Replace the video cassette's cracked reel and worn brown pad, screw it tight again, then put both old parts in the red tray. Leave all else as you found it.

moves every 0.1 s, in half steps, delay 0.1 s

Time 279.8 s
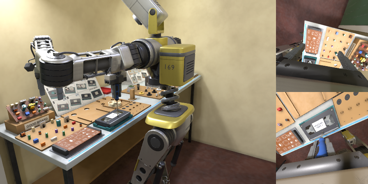C517 R469585510499600500573500568025e484540580 L406565455500600500416500554110e440525393

hold
R500514502500486500500
R500508502500474500500
R500500502500480500500
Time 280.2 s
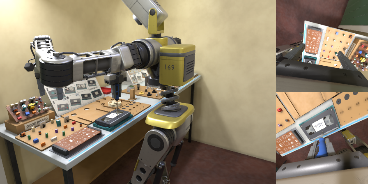C517 R468585510499600500569500573025e484539580 L406565455500600500416500554110e440525393

R500494500
hold
R500496500
hold
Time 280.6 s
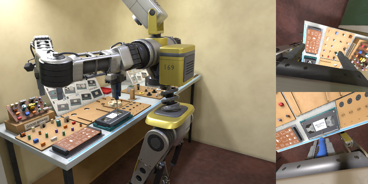C517 R469584510499600500564500577025e484538580 L406565455500600500416500554110e440525394

hold
R500494500500452498500
R500490498500404498500
R498490496500390500500
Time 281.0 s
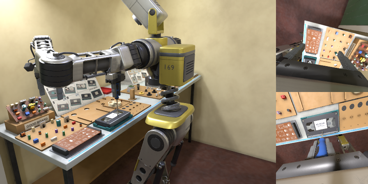C517 R468583510500600500533500594025e483536580 L406565455500600500416500555110e440525394

R497492496500390500500
R495494491500388500500
R492496485498388500500
R488496480498390500500
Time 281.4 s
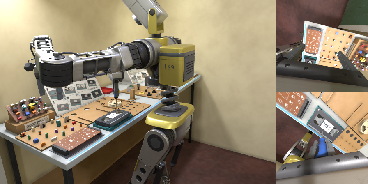C517 R467582508500600500450500587025e482533578 L406565455500600500416500554110e440525394

R487496478500390500500
R485496476500388502500
R483496474500388502500
R483498476500388500500
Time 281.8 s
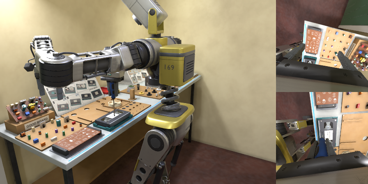C517 R464581502500600500402500520025e479530573 L406565455500600500416500554110e440525394

R485498476500388500500
R485500476500388500500
R485500476500388500500
R485502476500388500500
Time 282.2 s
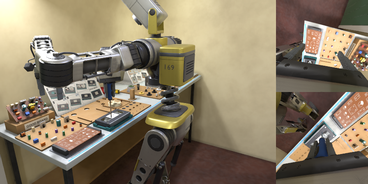C517 R460581497500600500421500438025e477528567 L406565455500600500416500554110e440525394

R485504478500388500500e493506475
R488504482500390500500e494506479
R492502485500390500500
R495504491500388500500
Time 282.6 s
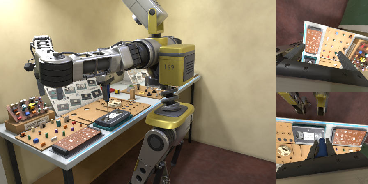C517 R458581493500600500495500400025e475528563 L406565455500600500416500555110e440525394

R498506496500388500500
R500508498500388500500
R500510498500396500500
R500512500500436500500
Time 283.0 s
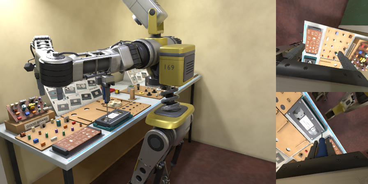C517 R457583492500600500570500429025e475528562 L406565455500600500416500554110e440525394

R500512500500478500500
R502508500
R502508500500508500500
R500508500500550500500
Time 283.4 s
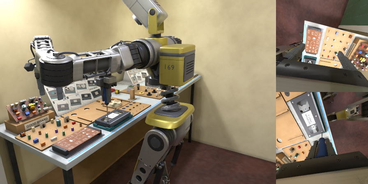C517 R458584492500600500577501436025e475528562 L406565455500600500416500555110e440525394

R500508500498596500500
R500508502498616500500e502518502
R500508502498618500500
R500508500500618500500
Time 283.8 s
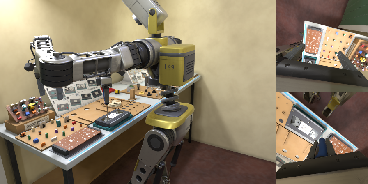C517 R458584492500600500518500402025e475529562 L406565455500600500416500554110e440525394

R500508500500620500500
R502508500498620500500
R502508502498620500500
R500508500498618500500
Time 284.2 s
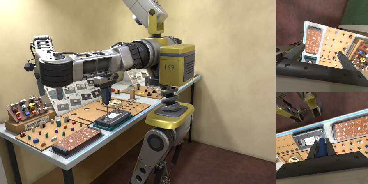C517 R458584492500600500426500433025e475531562 L406565455500600500416500554110e440525394

R500508500500618500500e502522498
R500508500500620500500e502522498
R500508500498620500500
R500508500498620500500
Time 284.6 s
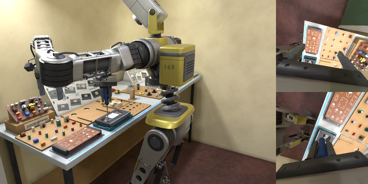C517 R458584492500600500401500515025e476534562 L406565455500600500416500554110e440525393

R500508500500620500500
R502508500500620500500
R502510500500618500500
R502510500500618500500e504526498
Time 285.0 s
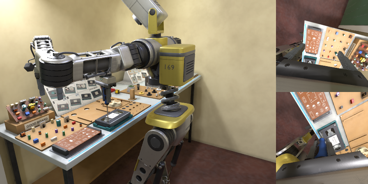C517 R458584492499600500450500587025e476536562 L406565455500600500416500554110e440525393

R500510500500620500500e504522500
R500508500498620500500e500496502
R500508500498620498500e500496502
R500508500500620498500
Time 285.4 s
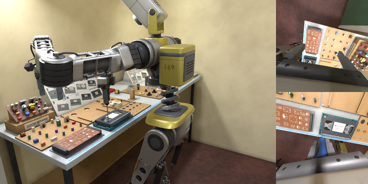C517 R458584492499600500537500593025e476537562 L406565455500600500416500554110e440525394

R500508500500618500500
R500508500500618500500
R500508500498612500500
R500508500498570500500
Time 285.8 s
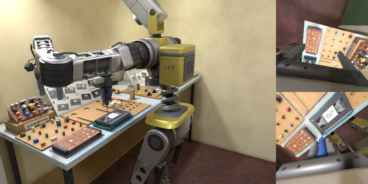C517 R458584492499600500595501532025e477540561 L406565455500600500416500554110e440525394

R500508500500526498500
hold
hold
R502500502
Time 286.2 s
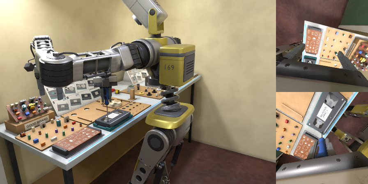C517 R458584492500600501598500521025e477540560 L406565455500600500416500554110e440525393

R500494502498492500500e497482506
R500492500500452500500e495468505
R502496500500408500500e496472502
R502500500500388500500
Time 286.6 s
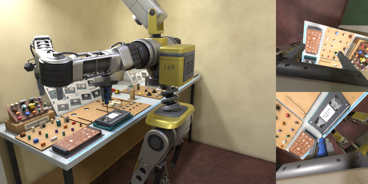C517 R458583492500600500584500555025e476536561 L406565455500600500416500554110e440525394

R500500502500384500500
R500498500500384500500
R500500500500384500500
R500500500500384500500
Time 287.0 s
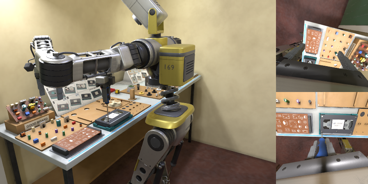C517 R458583492500600500521500598025e476533562 L406565455500600500416500555110e440525394

R500500500500384500500
R500500500500382500500
R500500500500382500500e500500500
R500500502500384500500
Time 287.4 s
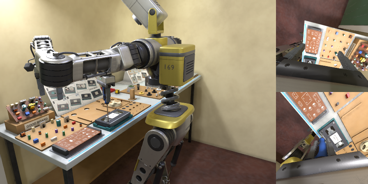C517 R458584492500600500428500569025e475531562 L406565455500600500416500554110e440525394

R500500502500384500500
R500500500500384500500
R500500500500384500500
R498500500500384500500
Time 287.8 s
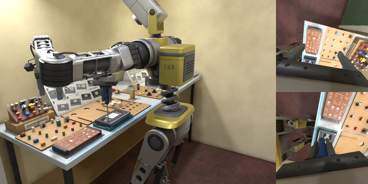C517 R458584492500600500401500488025e475529562 L406565455500600500416500554110e440525393

R498500500500384500500
R500500500500384500500
R500500498500384500500
R500500498500382500500
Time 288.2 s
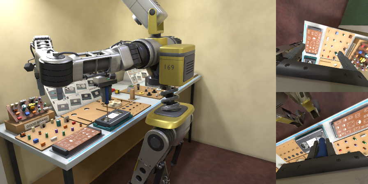C517 R458584492500600500447500415025e475528562 L406565455500600500416500554110e440525393

R500500498502382500500
R500500500502384500500e500500500
R500498500500384500500
R498498500500384500500
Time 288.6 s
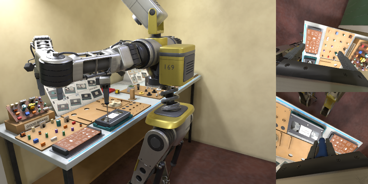C517 R458584492500600500534500406025e475527562 L406565455500600500416500554110e440525393

R500500498500392500500
R502508498500434500500
R500512500500486500500
R500508500500546500500
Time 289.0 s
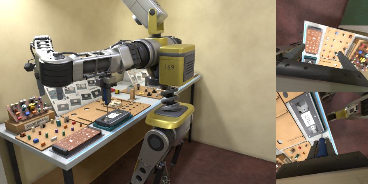C517 R458584492500600500574500433025e475527562 L406565455500600500416500554110e440525394

R500508500500594500500
R500510502500614500500
R500510502500618498500e502518502
R502510502500620498500
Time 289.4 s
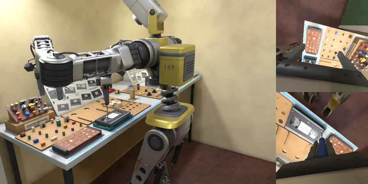C517 R457584492499600500506500400025e475528562 L406565455500600500416500554110e440525393

R502510502500620498500
R504510502500618498500
R504510502498618498500
R504510502498620498500
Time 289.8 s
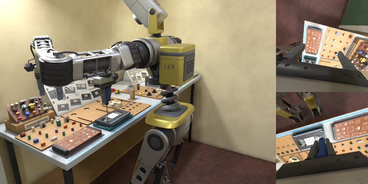C517 R457584492499600500426499433025e475529562 L406565455500600500416500555110e440524393

R504510500498620498500
R504510500500620498500
R502510500498618496500e500520496
R502510500498618498500e502524500
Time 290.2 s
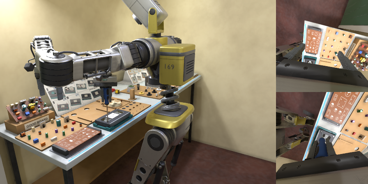C517 R458584492499600500401499517025e475531562 L406565455500600500416500554110e440525393

R502510498498620498500
R502510498498620498500
R502510498498620500500
R502510498498620500500
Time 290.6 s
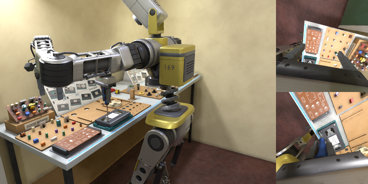C517 R458585492499600501452499588025e476533562 L406565455500600500416500554110e440525394

R502510498498618500500
R500510496498618500500
R500510498498620500500e504526498
R498510498498620500500
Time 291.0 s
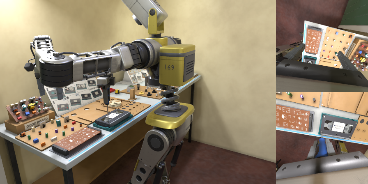C517 R458585492500600501538499592025e476536561 L406565455500600500416500554110e440525394

R498510498498620500500
R498510500498620500500
R498510500498610502500
R498510500498570502500
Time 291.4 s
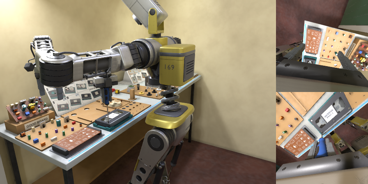C517 R458585492500600501595500530025e476540560 L406565455500600500416500555110e440525393

hold
hold
hold
R498502500
R498494500500494500500
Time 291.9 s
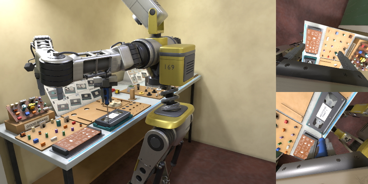C517 R458585492500600501598500520025e477540560 L406565455500600500416500554110e440525393

R498492500500452500500
R500496500500408500500e495464507
R502500502500388500500
R502500502500384500500
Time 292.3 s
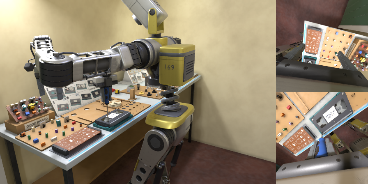C517 R458584492500600501570500571025e476535561 L406565455500600500416500554110e440525393

R500500500498384500500
R500500500500384500500
R500500500500384500500
R500498500500384500500
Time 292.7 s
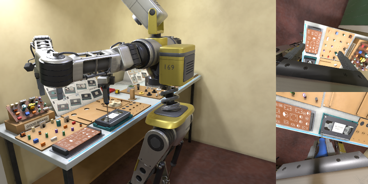C517 R458584492500600500488500599025e476532562 L406565455500600500416500554110e440525394

R500498502500384500500
R500500500500382500500
R500502500500382500500
R500500502500384500500
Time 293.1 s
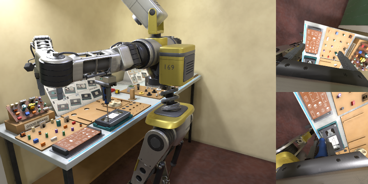C517 R458584492500600500415500553025e475530562 L406565455500600500416500555110e440525394

R500500502500384500500
R500500500500384500500e500500500
R500500500500384500500
R498500500500384500500
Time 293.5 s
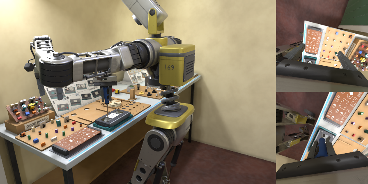C517 R458584492500600500406500467025e475529562 L406565455500600500416500554110e440525394

R498500500500384500500
R500500500500382500500
R500500500500382500500
R500500498500384500500
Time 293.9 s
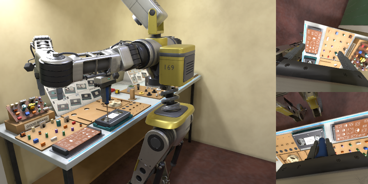C517 R458584492500600500467500406025e475527563 L406565455500600500416500554110e440525394

R498500498502384500500
R500500500502384500500
R502500500500384500500
R500500500500392500500
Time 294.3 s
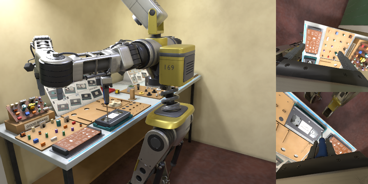C517 R458584492500600500553500415025e475526562 L406565455500600500416500554110e440525394

R500506500500432500500
R500512500500484500500
R500510502500546500500e500516498
R500510502500596500500e500516498
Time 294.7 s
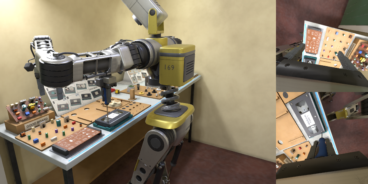C517 R458585492500600500565500424025e475527562 L406565455500600500416500554110e440525394

R500510502500616500500
R500510502500618500500
R500510502500618500500
R502510502500620500500
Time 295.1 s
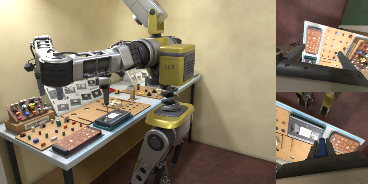C517 R458585492500600500483500402025e475528562 L406565455500600500416500555110e440525393

R502510502500620500500
R500510500500620498500
R500510500500620498500
R502510500500618500500e502518502
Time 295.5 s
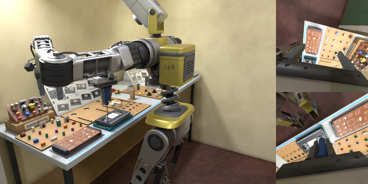C517 R457585492500600500412500453025e475529562 L406565455500600500416500554110e440525393

R502510500500618500500
R502510500498620500500
R502510500498620500500
R502510500498620500500
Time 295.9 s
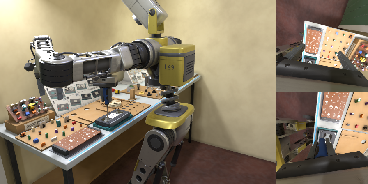C517 R458585492499600500408499539025e475531562 L406565455500600500416500554110e440525394

R500510500498620498500
R500510500498618498500e502522498
R500510498500618500500
R502510498500620500500
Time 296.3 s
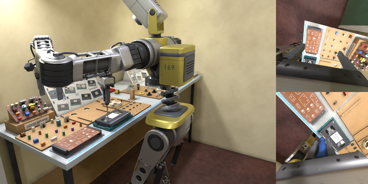C517 R458585492499600500462500593025e476533562 L406565455500600500416500554110e440525394

R500510500498620500500
R500510500498620500500
R500510500498620500500
R500510500500620500500
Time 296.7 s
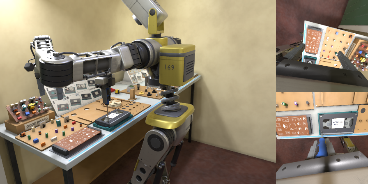C517 R458585492499600500558500581025e476536562 L406565455500600500416500555110e440525394

R500510500498620498500e504528497
R500510500498610498500
R500510500500570500500
R500510500500526500500
